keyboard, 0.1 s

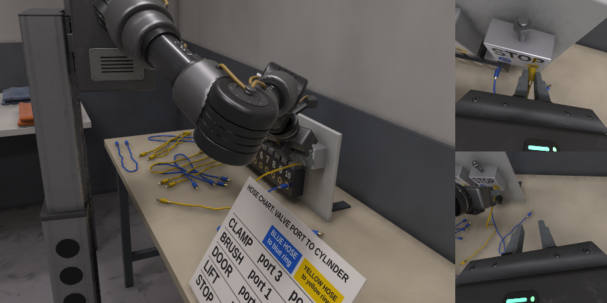R 194 401 961, 46 77 45, 70 0 -71, 30. L 235 489 1172, 58 77 27, 42 0 -91, 13. Base. Camera 687, 1 37 93, 100 -3 0

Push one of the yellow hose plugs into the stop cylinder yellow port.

L> d2 f1 w1 x13
